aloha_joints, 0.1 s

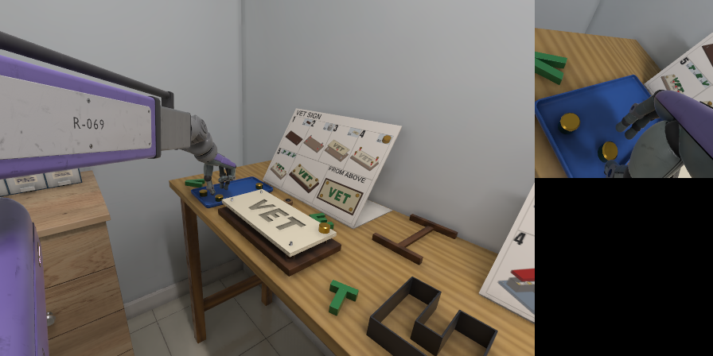R joints -46 78 138 -22 -46 37, 570 487 47, 0 0 -100, 94 34 0, 37, tips 15 21 121, 24 74 123, 6 74 123, -9 31 78, -18 32 70. Torso joints 701. Base. Camera 186 -230 391, 59 73 -36, 78 -62 2
[-0.801, 1.355, 0.138, -0.375, -0.796, 0.639, 0.40, 0.015, 0.021, 0.121, 0.024, 0.074, 0.123, 0.006, 0.074, 0.123, -0.009, 0.031, 0.078, -0.018, 0.032, 0.070, 0.701, 0.000, 0.000, 0.000]

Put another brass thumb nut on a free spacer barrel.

[-0.799, 1.323, 0.143, -0.387, -0.764, 0.656, 0.40, 0.015, 0.021, 0.121, 0.024, 0.074, 0.123, 0.006, 0.074, 0.122, -0.009, 0.031, 0.078, -0.018, 0.033, 0.071, 0.701, 0.000, 0.000, 0.000]
